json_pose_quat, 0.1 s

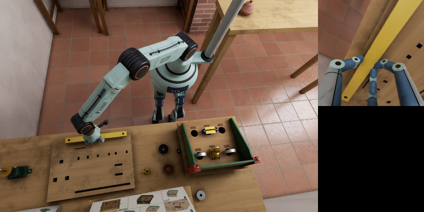R 361 -524 862, 1 1 -100, 100 2 1, 23, tips 0 -28 146, 9 13 142, -9 13 142. Base. Camera 664 -277 1870, -42 12 -90, 13 99 7
{"arm": {"position": [0.361, -0.524, 0.862], "rotation": [0.002, -0.701, -0.714, -0.006], "gripper": 0.023, "thumb": [0.000, -0.028, 0.146], "index": [0.009, 0.013, 0.142], "middle": [-0.009, 0.013, 0.142]}, "base": [0.000, 0.000, 0.000]}

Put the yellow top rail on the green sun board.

{"arm": {"position": [0.368, -0.510, 0.891], "gripper": 0.008, "thumb": [0.000, -0.008, 0.138], "index": [0.001, 0.001, 0.136], "middle": [-0.003, 0.001, 0.136]}}
